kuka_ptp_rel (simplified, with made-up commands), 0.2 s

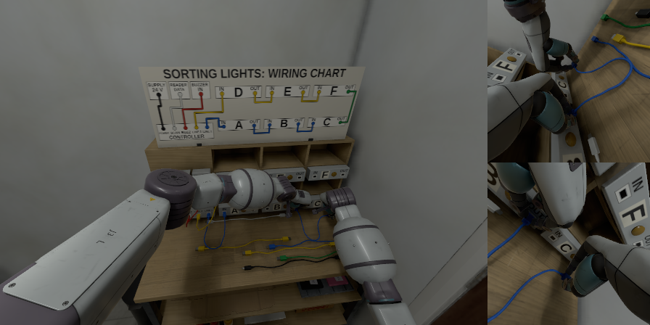R joints 39 20 -4 90 -1 -72 -2, 801 -426 58, 8 -38 -92, 99 -3 10, 2, tips 22 42 153, 24 74 155, 9 56 79. L joints 94 0 -109 59 68 -22 -9, 848 -268 60, 48 3 -87, -20 98 -7, 0, tips 24 -45 153, 25 -74 155, 9 -56 79. Torso joints 539. Base. Head 0 29. Camera 154 0 695, 88 0 -48, 0 -100 0

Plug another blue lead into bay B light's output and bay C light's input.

R: PTP_REL {A1 -0.05, A2 0.02, A3 0.02, A4 0.12, A5 0.01, A6 -0.04, A7 0.00}
R: GRIP(0.0)
L: PTP_REL {A1 0.05, A2 0.13, A3 0.09, A4 0.59, A5 -1.04, A6 -0.23, A7 1.06}
